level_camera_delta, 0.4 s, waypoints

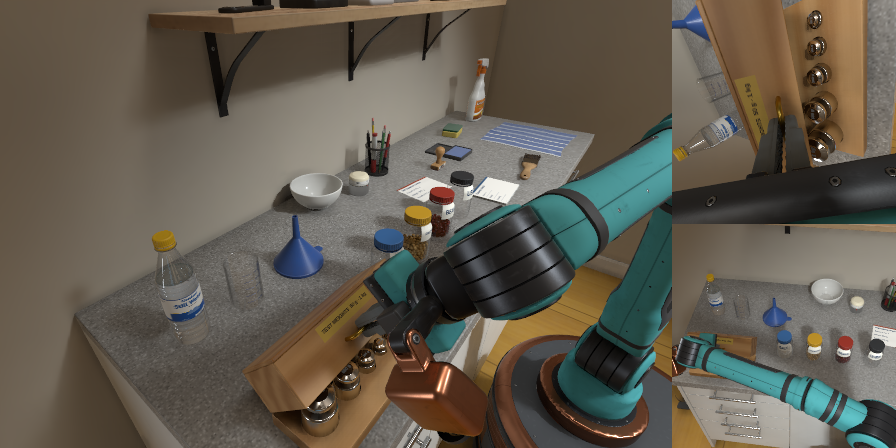R 39 379 349, -49 78 40, 61 63 -49, 6. Camera 530, -1 53 85, 100 1 0

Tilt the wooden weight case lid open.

R430480560482500478494
